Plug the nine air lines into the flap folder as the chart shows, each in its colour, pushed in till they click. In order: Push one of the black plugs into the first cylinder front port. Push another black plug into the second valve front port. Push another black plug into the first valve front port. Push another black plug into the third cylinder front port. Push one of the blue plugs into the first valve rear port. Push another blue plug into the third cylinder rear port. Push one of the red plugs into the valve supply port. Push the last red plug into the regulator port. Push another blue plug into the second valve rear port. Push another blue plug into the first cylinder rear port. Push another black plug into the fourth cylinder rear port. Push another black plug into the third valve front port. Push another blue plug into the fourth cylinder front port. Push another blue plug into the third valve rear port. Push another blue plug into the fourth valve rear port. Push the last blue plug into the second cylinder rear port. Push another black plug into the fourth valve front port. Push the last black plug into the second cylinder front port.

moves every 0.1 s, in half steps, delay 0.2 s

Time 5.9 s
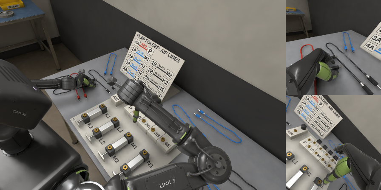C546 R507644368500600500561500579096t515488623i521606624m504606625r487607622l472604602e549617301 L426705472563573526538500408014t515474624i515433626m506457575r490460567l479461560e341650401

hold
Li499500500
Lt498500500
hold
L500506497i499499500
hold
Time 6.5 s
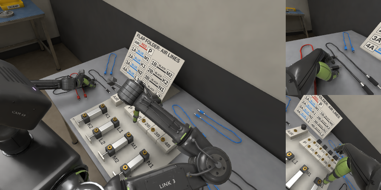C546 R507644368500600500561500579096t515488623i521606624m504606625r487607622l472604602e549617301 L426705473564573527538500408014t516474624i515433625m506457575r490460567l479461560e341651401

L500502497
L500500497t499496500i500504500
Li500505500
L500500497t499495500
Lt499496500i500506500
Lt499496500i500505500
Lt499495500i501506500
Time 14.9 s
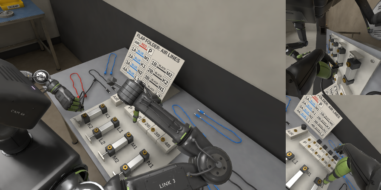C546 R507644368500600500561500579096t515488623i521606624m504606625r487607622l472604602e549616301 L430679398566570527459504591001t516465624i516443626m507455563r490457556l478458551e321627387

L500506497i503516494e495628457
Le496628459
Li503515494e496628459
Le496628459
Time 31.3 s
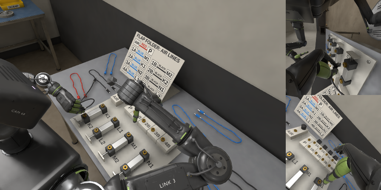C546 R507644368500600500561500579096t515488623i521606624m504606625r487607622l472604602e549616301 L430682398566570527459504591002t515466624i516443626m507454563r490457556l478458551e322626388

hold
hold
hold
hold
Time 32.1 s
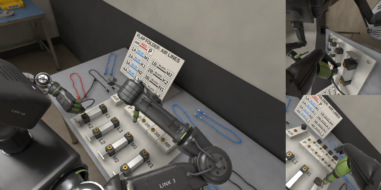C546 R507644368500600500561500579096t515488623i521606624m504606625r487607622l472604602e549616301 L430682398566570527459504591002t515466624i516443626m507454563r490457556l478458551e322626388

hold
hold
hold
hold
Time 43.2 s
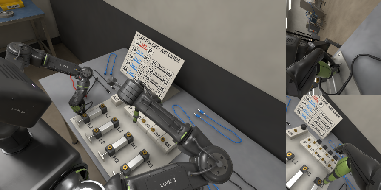C546 R507644368500600500561500579096t515488623i521606624m504606625r487607622l472604602e549616301 L425697404529591472570500571000t517462624i516445625m507454563r490457556l478458551e368618419

L494468500486498475500
L495462497484498472500
L499460493484496472500
L505460490482496473500
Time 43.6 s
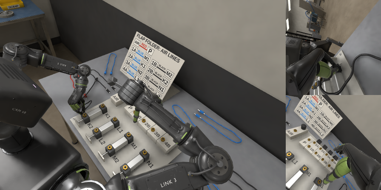C546 R508644368500600500561500579096t515488623i521606624m504606625r487607622l472604602e549616301 L425694405538587467569497572000t517462623i516445625m507454563r490457556l478458551e363619418

L510460487482496473500
L511464485482496473500
L511472482485498473500
L513484481488498476500
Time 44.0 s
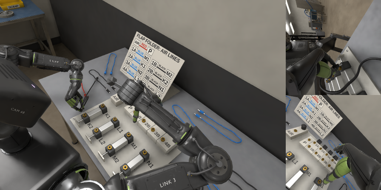C546 R507644368500600500561500579096t515488623i521606624m504606625r487607622l472604602e549616301 L427685403555572458566493575000t516462623i516445625m507454563r490457556l478458551e355620415

L513494481489498481500
L508500488
L503504495497500497500
L500504497
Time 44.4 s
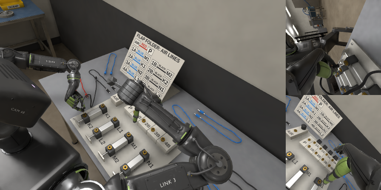C546 R507644368500600500561500579096t515488623i521606624m504606625r487607622l472604602e549616301 L430681399567557453563490577000t516463624i516445625m507454563r490457556l478458551e351622413

L500504497
hold
hold
hold
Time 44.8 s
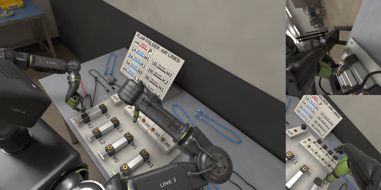C546 R507644368500600500561500579096t515488623i521606624m504606625r487607622l472604602e549616301 L430682398568555452563490577000t516463624i516445625m507454563r490457556l478458551e352623413

hold
hold
hold
hold
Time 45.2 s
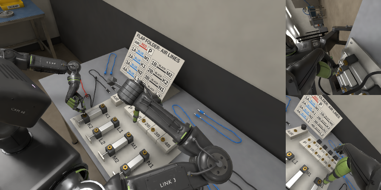C546 R507644368500600500561500579096t515488623i521606624m504606625r487607622l472604602e549616301 L430682398568555452563490577000t516463624i516445625m507454563r490457556l478458551e352623413

hold
hold
L500502500501500504500
L501508502499500508500
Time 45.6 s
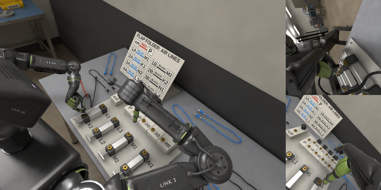C546 R507644368500600500561500579096t515488623i521606624m504606625r487607622l472604602e549616301 L430682398568555452563490577000t516463624i516445625m507454563r490457556l478458551e352623413

L500508500
L500506497
L500506497
L500506497
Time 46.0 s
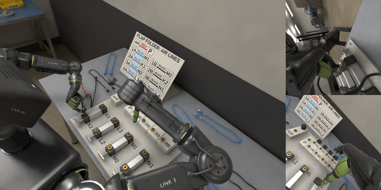C546 R507644368500600500561500579096t515488623i521606624m504606625r487607622l472604602e549616301 L430684399566557452563492577000t515463624i516445625m507454563r490457556l478458551e353623414

hold
Lt501487495i502514494
Lt502484494i503518492
Lt503481492i504520490
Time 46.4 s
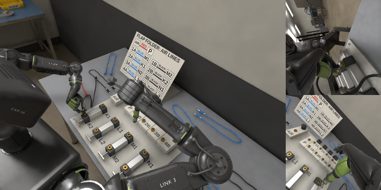C546 R507644368500600500561500579096t515488623i521606624m504606625r487607622l472604602e549616301 L430685399566557451563492577000t515463623i516445625m507454563r490457556l478458551e354623414

Lt503478491i505523489
Lt503475489i505525487
Lt504472487i506528485
L500498497500500506500
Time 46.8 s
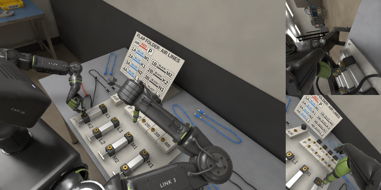C546 R507644368500600500561500579096t515488623i521606624m504606625r487607622l472604602e549616301 L430685399566557451563493577000t515463623i516445625m507454563r490457556l478458551e354623414

L503496497499500514500
L503494497499500514500
Lt503479491i504521490m500500499
L500498497t502487495i502513494
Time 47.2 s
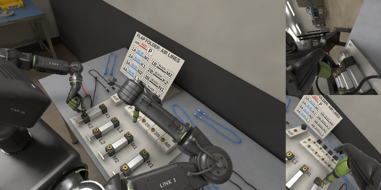C546 R507644368500600500561500579096t515488623i521606624m504606625r487607622l472604602e549616301 L430685399563560451563496577000t515462623i516445625m507454563r490457556l478458551e355623415

L500502497500500500500t502489496i502512495
L500504497
L500504497
L500504497
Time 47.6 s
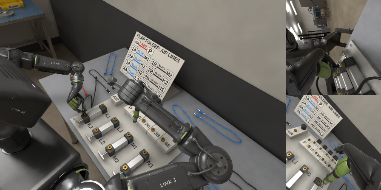C546 R507644368500600500561500579096t515488623i521606624m504606625r487607622l472604602e549616301 L431685399561562451563498577000t515463623i516445625m507454562r490457556l478458551e356623415

L499506498
L499506498t502485495i503515494
Lt503482493i504518492m500501501
Lt503479491i504521490
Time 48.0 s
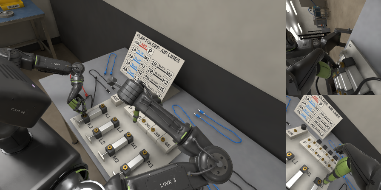C546 R507644368500600500561500579096t515488623i521606624m504606625r487607622l472604602e549616301 L430686399562562451563498577000t515463623i516445625m507454562r490457556l478458551e356623416

Lt503477490i500525488
Lt504473487i496527485
Lt507472486i502529484
Lt508472486
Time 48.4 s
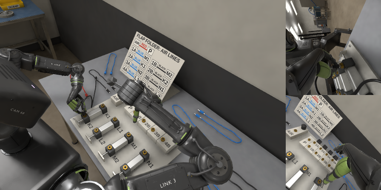C546 R507644368500600500561500579096t515488623i521606624m504606625r487607622l472604602e549616301 L430687399561562451563499577000t513463623i520445625m507455563r490457556l478458551e356624416

Li505528485
hold
L502500496
L502504496
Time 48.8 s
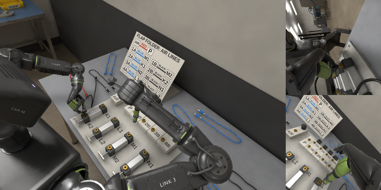C546 R507644368500600500561500579096t515488623i521606624m504606625r487607622l472604602e549616301 L430687399561562451563498577000t513463623i517445625m507455563r490457556l478458551e356624416

L500506497t509472486e505498503
L500510497
L502510496
L502512496
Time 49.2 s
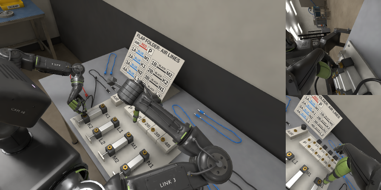C546 R507644368500600500561500579096t515488623i521606624m504606625r487607622l472604602e549616301 L430688399562562451563498577000t513463623i516445625m507455563r490457556l478458551e357623416

hold
hold
L500508497
hold
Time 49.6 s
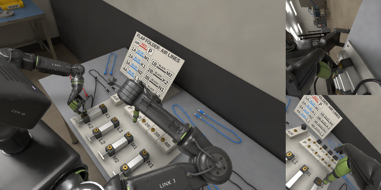C546 R507644368500600500561500579096t515488623i521606624m504606625r487607622l472604602e549616301 L430688399562561451564498577000t513463623i516445625m507455563r490457556l478458551e357624416

hold
L500504497
L499500496
L499496496
L499494496t510472487
Lt509474488i505525487
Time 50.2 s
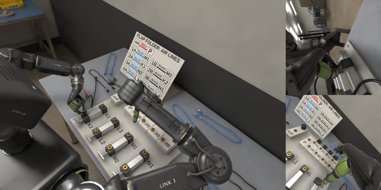C546 R507644368500600500561500579096t515488623i521606624m504606625r487607622l472604602e549616301 L430688399562562451563498577000t514463623i516445625m507455563r490457556l478458551e357623416

Lt508479492i504520491m500499499
Lt508476490i505523489
L499496496t508472487i505526487
Lt508470486i506527486
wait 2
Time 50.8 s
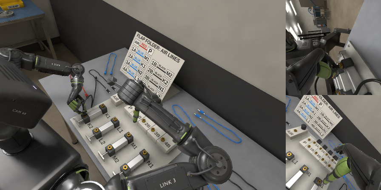C546 R507644368500600500561500579096t515488623i521606624m504606625r487607622l472604602e549616301 L430688399562562451563498577000t516464623i516446625m507454562r490457556l478458551e356623416

L500494497
L500492497
L500492497
hold
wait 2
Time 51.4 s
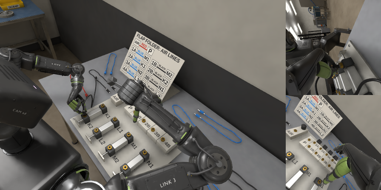C546 R507644368500600500561500579096t515488623i521606624m504606625r487607622l472604602e549616301 L430687399561562451563498577000t518464623i516445625m507454562r490457556l478458551e356623416

Lt505471486
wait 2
L500500497
L500504497
L499508498
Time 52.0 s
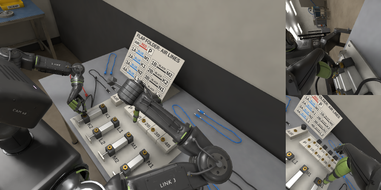C546 R507644368500600500561500579096t515488623i521606624m504606625r487607622l472604602e549616301 L431687399562562451563498577000t518463623i516445625m507454562r490457556l478458551e357623416

L499514498t504471486
L500518497
L499520498
L499516498
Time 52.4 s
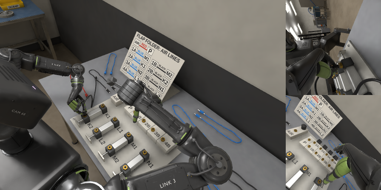C546 R507644368500600500561500579096t515488623i521606624m504606625r487607622l472604602e549616301 L430688399562561451564498577000t516463623i516445625m507454562r490457556l478458551e357624416

hold
hold
L500504497
L500498497
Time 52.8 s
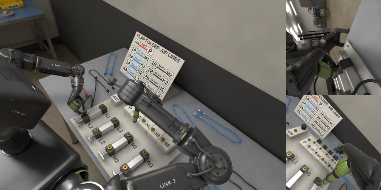C546 R507644368500600500561500579096t515488623i521606624m504606625r487607622l472604602e549616301 L430689399562561451564498577000t515463623i516445625m507454562r490457556l478458551e357624416

L500498497
hold
hold
hold
hold
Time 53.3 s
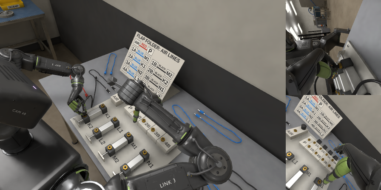C546 R507644368500600500561500579096t515488623i521606624m504606625r487607622l472604602e549616301 L430688399562562451564498577000t516463623i516445625m507454562r490457556l478458551e357624416

L499496498
L499492498
Lt505475489i505525488
Lt505473487i506526486
L500494497t504472487i506528485
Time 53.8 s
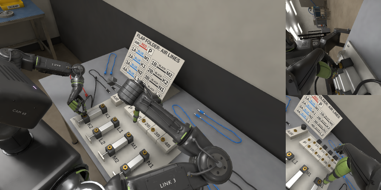C546 R507644368500600500561500579096t515488623i521606624m504606625r487607622l472604602e549616301 L430688399561562451563498577000t517463623i516445625m507454562r490457556l478458551e357624416

hold
hold
L499496498t502485495i503515494
L499498498t499500500i500501500
Lt500502500i499498500
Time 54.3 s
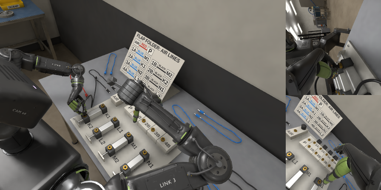C546 R507644368500600500561500579096t515488623i521606624m504606625r487607622l472604602e549616301 L430688399561562451564498577000t518463623i516445625m507454562r490457556l478458551e357624416

Lt500504500i499496500
Lt500509500i499490500m500501503r500501502l500501501
L500500497t499509500i499489499r501503503l501503503
Lt498506500i499493500m500502507r500502506l501502505
Lt498502500m500503506r500501504
